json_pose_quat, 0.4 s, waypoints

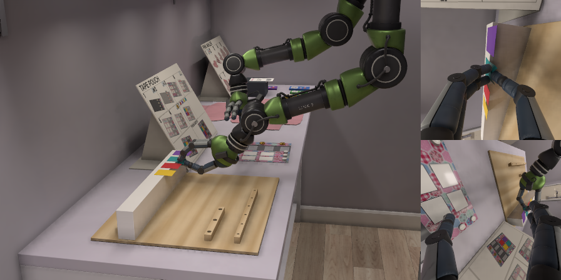R 513 70 94, -24 77 -59, 8 62 78, 126, tips 0 -75 146, 12 74 147, -12 74 147. L 564 345 79, 95 18 -26, -26 -5 -96, 0, tips 0 7 145, 12 -7 147, -12 -7 146. Base. Camera -81 1583 562, 40 -87 -29, -91 -41 -3
{"right": {"position": [0.513, 0.070, 0.094], "rotation": [0.125, 0.016, -0.892, -0.435], "gripper": 0.126, "thumb": [0.000, -0.075, 0.146], "index": [0.012, 0.074, 0.147], "middle": [-0.012, 0.074, 0.147]}, "left": {"position": [0.564, 0.345, 0.079], "rotation": [0.468, -0.612, 0.507, -0.387], "gripper": 0.000, "thumb": [0.000, 0.007, 0.145], "index": [0.012, -0.007, 0.147], "middle": [-0.012, -0.007, 0.146]}, "base": [0.000, 0.000, 0.000]}

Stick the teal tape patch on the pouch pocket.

{"right": {"position": [0.512, 0.070, 0.094], "index": [0.012, 0.073, 0.146], "middle": [-0.012, 0.073, 0.146]}, "left": {"position": [0.561, 0.344, 0.096], "rotation": [0.468, -0.612, 0.507, -0.386], "gripper": 0.001, "thumb": [0.000, 0.009, 0.145], "index": [0.012, -0.008, 0.147], "middle": [-0.012, -0.009, 0.146]}}
